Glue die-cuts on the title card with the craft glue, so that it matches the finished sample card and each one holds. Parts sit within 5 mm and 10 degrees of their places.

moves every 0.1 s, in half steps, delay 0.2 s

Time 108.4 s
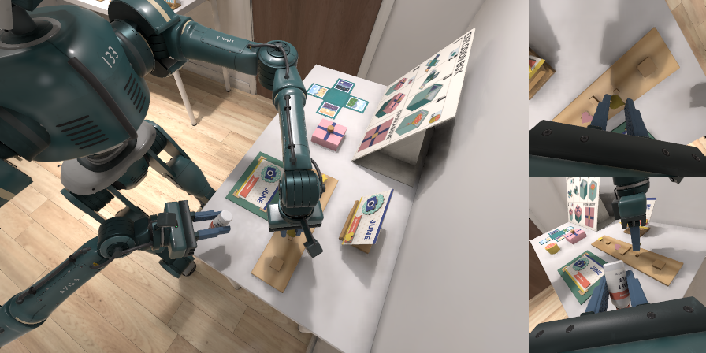C557 R472632309585543531534500406029e364628252 L509645305501600500400501495025e502580380

R504500509 L502490508500526500500
R509500521 L502490508500526500500
R515498531 L504492509500524500500
R517498539 L505492512500524500500
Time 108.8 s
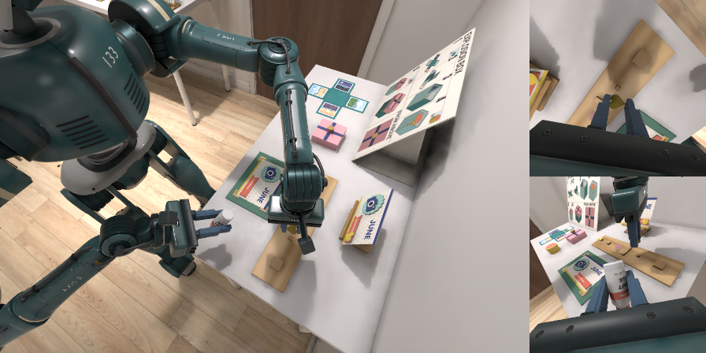C557 R473633311585543531534500406029e366630253 L510642307501600500401501515025e502579382

R520500543 L504494514500526500500
R520502543 L505496512500526500500
R521502541e531520538 L507496513500524500500e503490511
R521502541 L507496516500524500500
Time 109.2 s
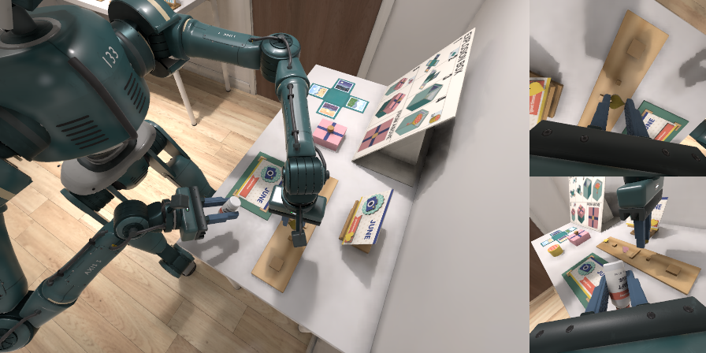C557 R477633321585543531534500406029e374636261 L511641310501600499407501536025e503579385

R521504541 L506496517500526500500
R520504539 L507498520502526501500
R520504539 L509498521500524500500
R520504539 L508498523500524500500
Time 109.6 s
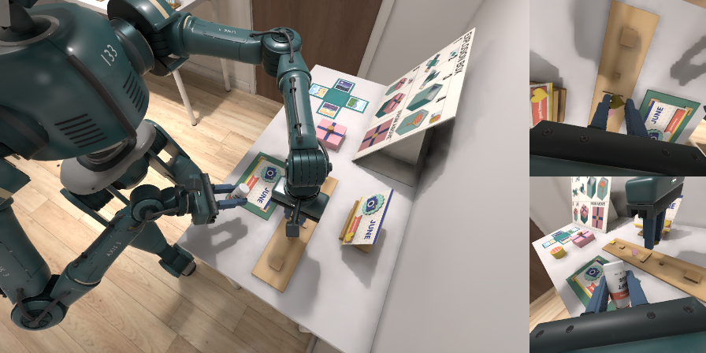C557 R482633329585543531534500406029e381640269 L512640314500600500414500552025e504577388

R522504538 L508498523500524500500
R522504535 L507496520500522500500
R523506533 L506498515500516500500
R525510532 L505498512500512500500
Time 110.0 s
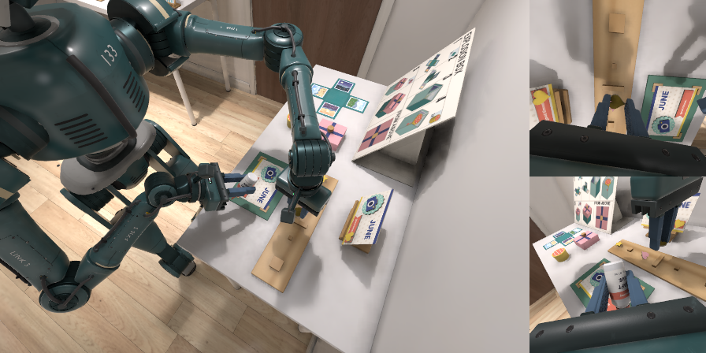C557 R486634338585543531534500406029e387643277 L514639319500600499425501566025e505577393

R526514531
R523518529 L501500503500502500500
R517516523
R512512516
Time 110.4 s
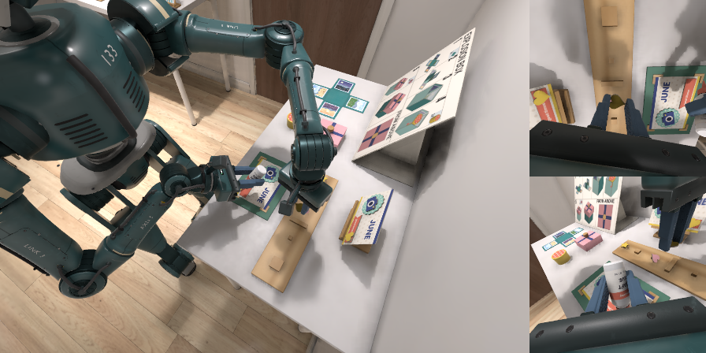C557 R492638345585543531534500406029e392644284 L515639320500600499429501570025e506577395

R507508508
hold
hold
hold
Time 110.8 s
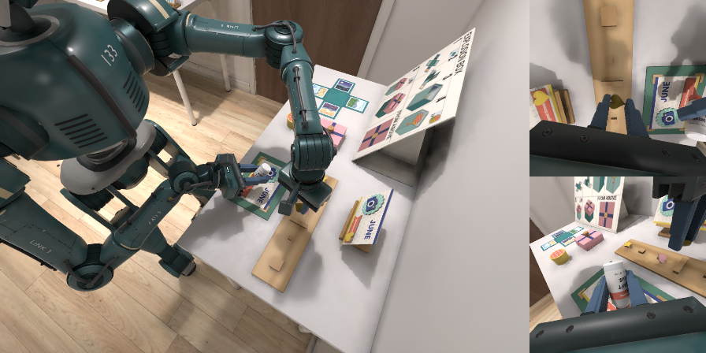C557 R494639347585543531534500406029e393645286 L515639320500600499429501570025e505577395

R498504499500500500505
R499508497
R499510497
R500510500
R500512500
